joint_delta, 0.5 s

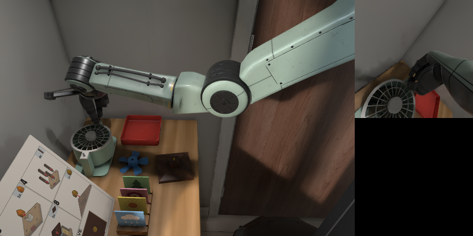R joints 11 43 51 -34 -79 66, 764 -242 865, 0 0 -100, 25 -97 0, 15, tips 20 39 148, 31 74 150, 8 73 149, -14 49 74. Torso joints 661. Base. Camera 468 411 1426, 3 -76 -65, -100 -4 0

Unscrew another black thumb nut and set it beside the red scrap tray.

R535431627609579221485t500506499i499495499m500498500r500502496 B500500500
